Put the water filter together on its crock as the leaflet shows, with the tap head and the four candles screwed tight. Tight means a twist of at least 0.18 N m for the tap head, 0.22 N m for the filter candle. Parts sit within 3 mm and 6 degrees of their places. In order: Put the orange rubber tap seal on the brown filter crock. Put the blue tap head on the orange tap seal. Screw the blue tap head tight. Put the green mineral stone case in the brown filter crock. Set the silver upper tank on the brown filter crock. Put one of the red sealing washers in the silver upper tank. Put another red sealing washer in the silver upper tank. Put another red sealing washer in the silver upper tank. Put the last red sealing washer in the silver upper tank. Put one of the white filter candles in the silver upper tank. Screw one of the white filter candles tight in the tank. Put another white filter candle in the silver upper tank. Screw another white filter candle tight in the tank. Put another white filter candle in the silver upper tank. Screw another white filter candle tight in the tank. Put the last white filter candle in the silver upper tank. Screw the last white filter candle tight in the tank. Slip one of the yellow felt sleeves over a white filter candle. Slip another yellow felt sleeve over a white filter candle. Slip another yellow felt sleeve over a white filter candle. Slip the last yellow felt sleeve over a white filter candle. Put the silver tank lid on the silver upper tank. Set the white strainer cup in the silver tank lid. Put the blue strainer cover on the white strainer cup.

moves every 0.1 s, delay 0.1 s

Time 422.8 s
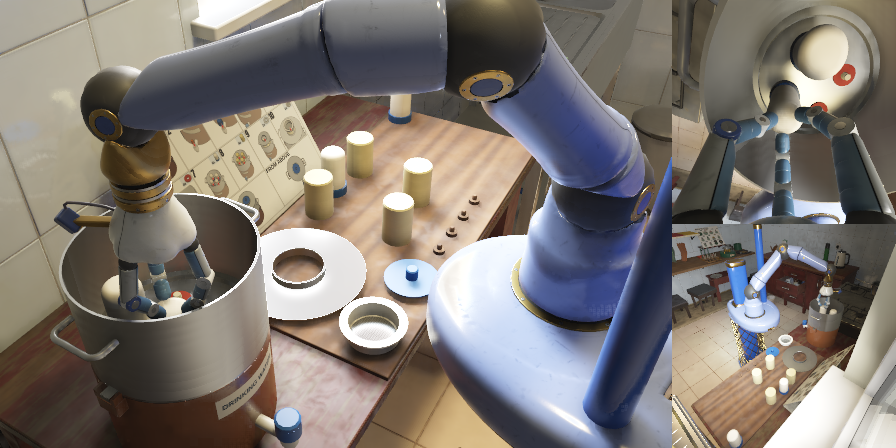C538 R451632384500600499559501581025t500483646i522510649m480509649e529549372

Ri487496495m507498497
Ri485496494m508498497
R500503501500501500500t500497500i487498494m505499497
R500501501499501499500t500490500i492501494m500503497
R500498501498500499500t500482500i498505494m494506496
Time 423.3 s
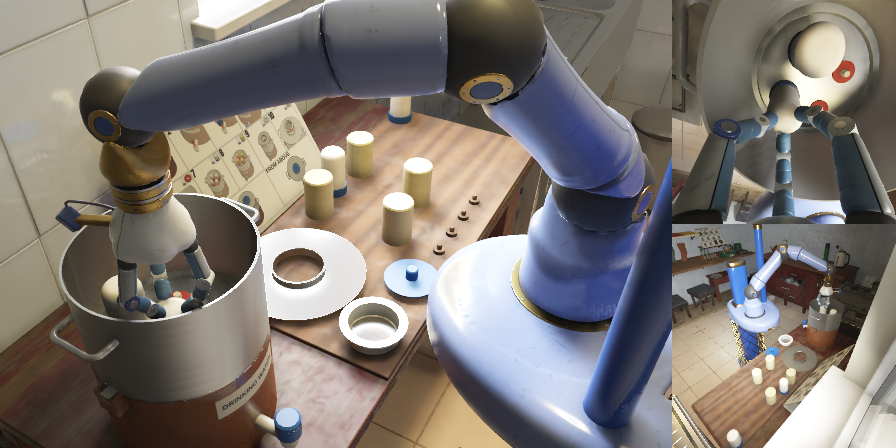C538 R451632384500600499560501580025t500483646i522510649m481510648e529549372

R500496500497500499500t500482500i504508496m489509497
R501497500497500499500t500490500i512507501m489506500
R500501501497500499500t500498500i511504503m493503502
R500504501497500499500i508501503
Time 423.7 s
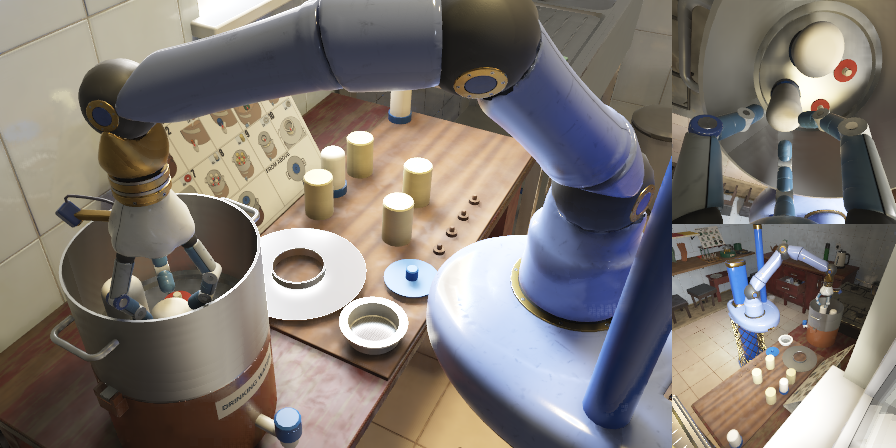C538 R451631384501600496560503580048t500464646i522516643m473517645e528549374

R500506501
R500508500
R500510500
R500510500
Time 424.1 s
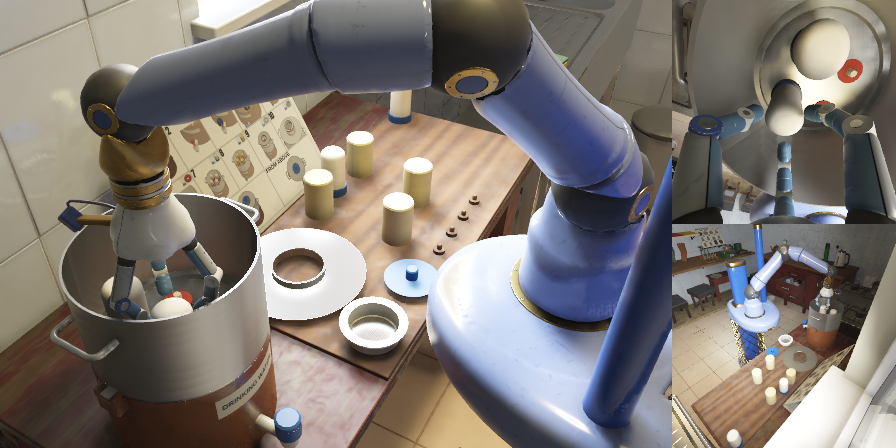C538 R451633384502600493560504580054t500465647i530517646m470518646e527550375

R500508500
R501506501
R501504501
R500502500
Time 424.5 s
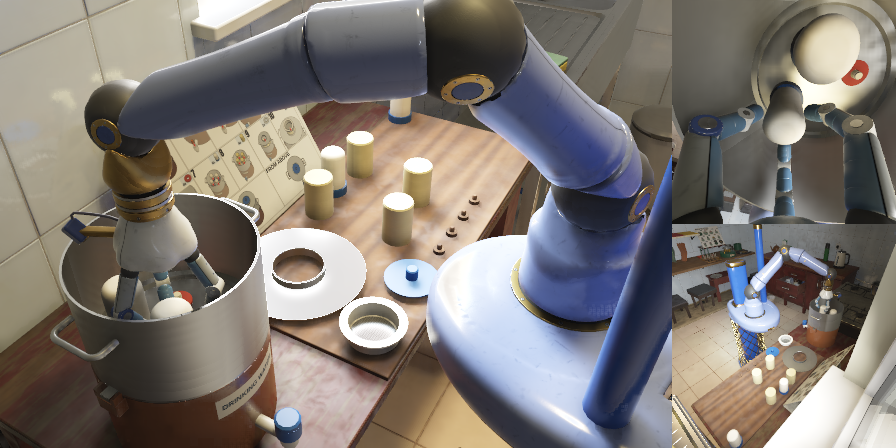C538 R451637384502600493560504580054t500465647i530517646m470518646e526550374

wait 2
R500500500
hold
Rt500503500i498499500m502499500
Rt500505500i496498500m504497500
Rt500505500
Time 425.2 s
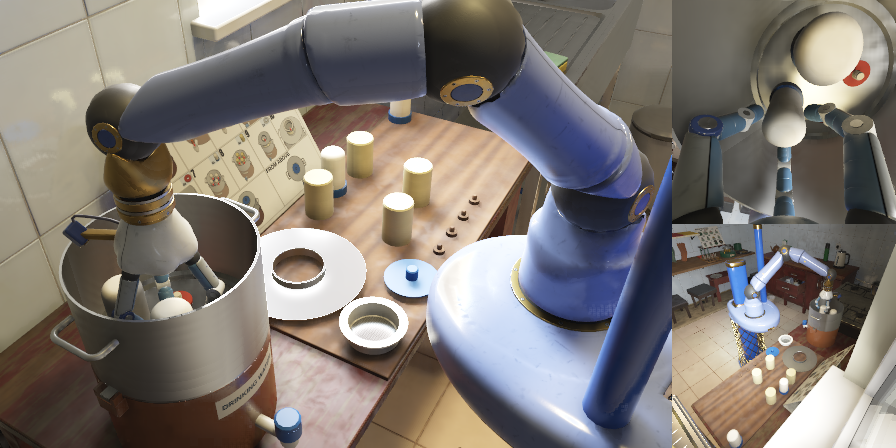C538 R451638384502600493560504580053t500466647i530517646m470518646e526551374

Rt500505500i496498500m504498500
Rt500499500i501500500m504498500
Rt500503499i496498499m503498499
Rt500509497i489494496m509495496
Rt500514495i483490493m514492494
Rt500515495i483490493m516491493
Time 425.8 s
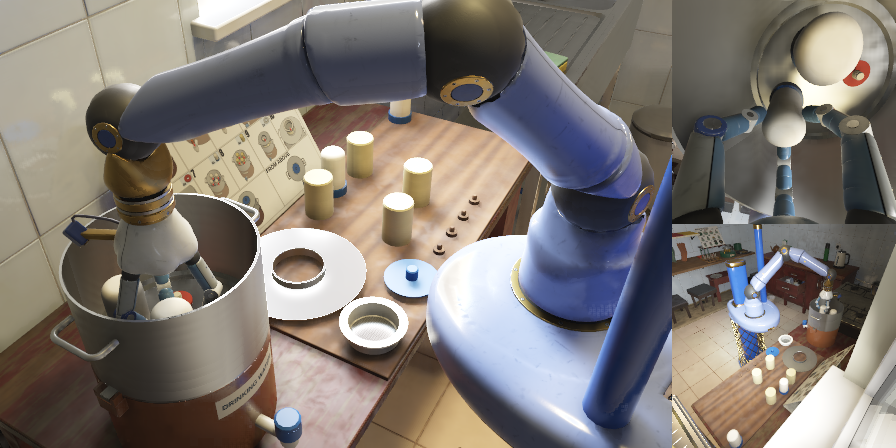C538 R450638384502600493560504580045t500470646i527516646m474515646e526551374

Rt500514495
R500499500500502500500m515491494
R500499500500505500500
R501499501500507500500
R501499501500509500500
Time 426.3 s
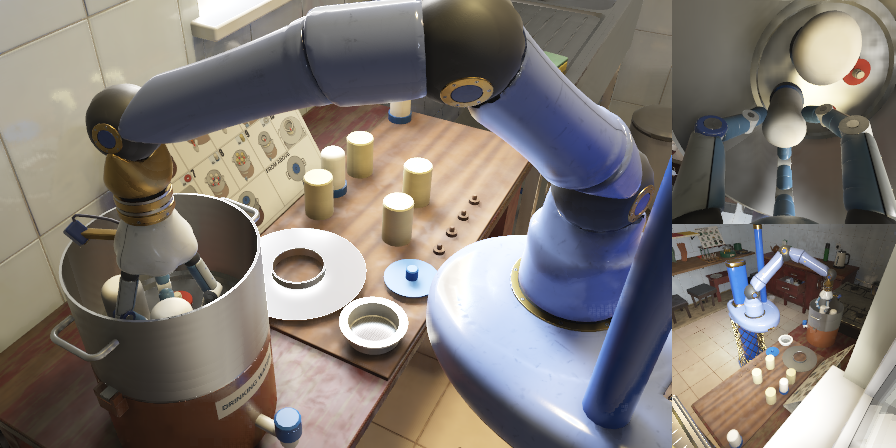C538 R450638384502600493563504577044t500470646i527515646m475515646e526551374

R500499500500510500500
R500499500500510500500
R500499501500510500500
R500499501500509500500i481493493m512489494
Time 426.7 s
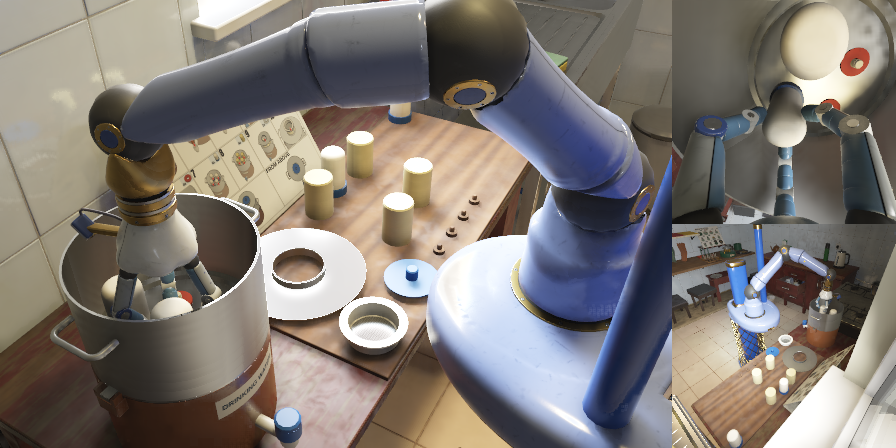C538 R451638384501600493573504568044t500470646i528514646m476516646e526551373

R500499501500509500500
R500499501500510500500
R500499501500509500500
R500499501500507500500i481494493m511487494
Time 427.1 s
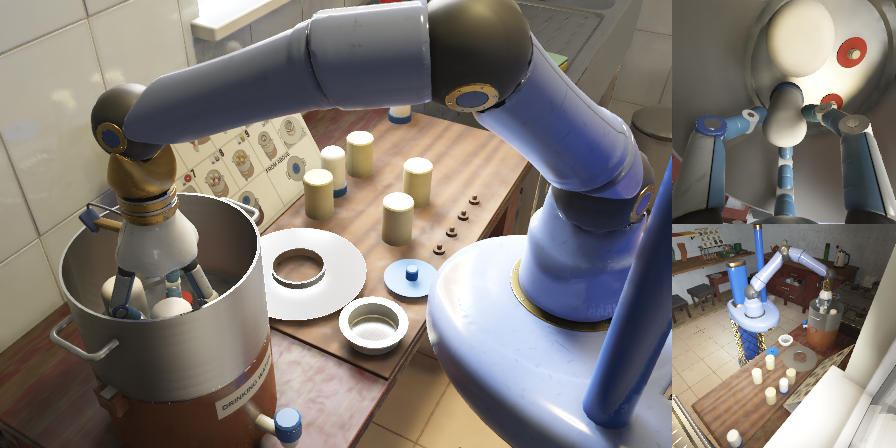C538 R451638384500600493581504558044t500470646i528514646m477516646e527551372

hold
hold
R500499501500500500500t500510497i485495495m509491496
R500498501500498501500t500503499i495498499m503496499
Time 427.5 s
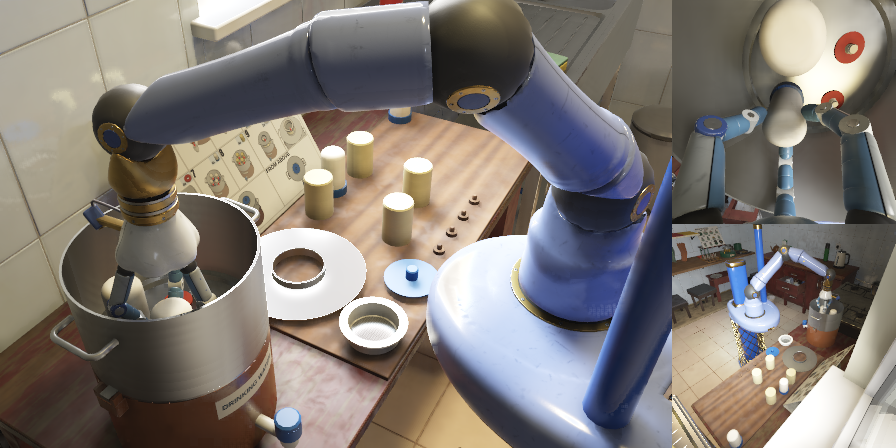C538 R451638384500600493584504554044t500470646i528514646m477516646e527551372

R500496501500494501500t500499500i501500500m499500500
R500494501500491501500t500499500i501501500m499501500
R500489501500492500500t500499500i501501500m499501500
R500484501500494500500t500498500i502501500
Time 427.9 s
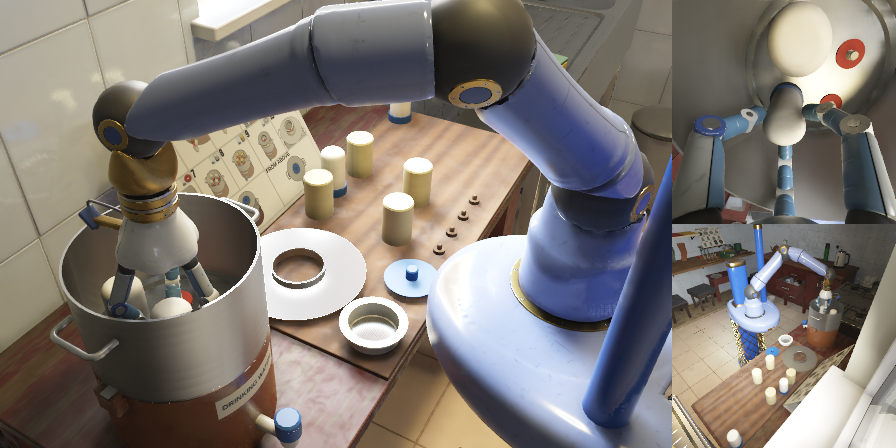C538 R450637384499600493579505561048t500468647i529515647m474517646e528550373

R499477502501494500500i501500500m498501500
R498470504502493500500i500501500m497500500e504496503
R498462506503491500500t500499500m497500500e504495504
R499457509504489500500i499502500e504493507
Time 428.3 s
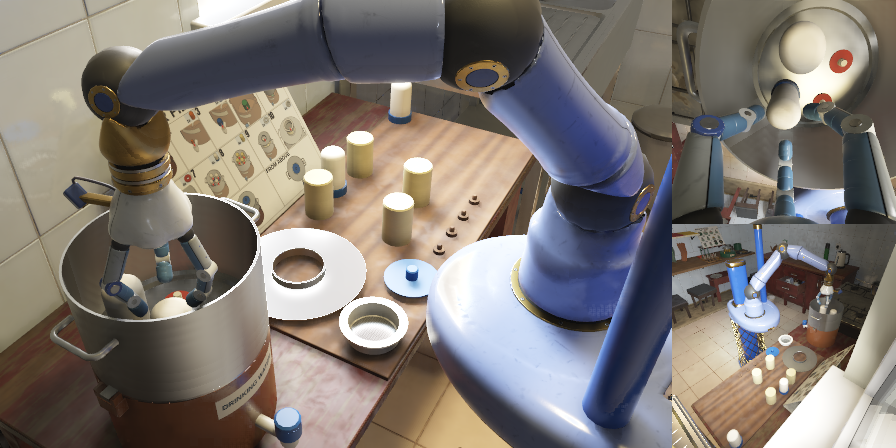C538 R450627385499600495572504569051t500466647i531515647m473518646e529548374

R505463520503487499500
R511474532502486499500i500501500m499500500
R515487539501487500500
R517498541501488500500
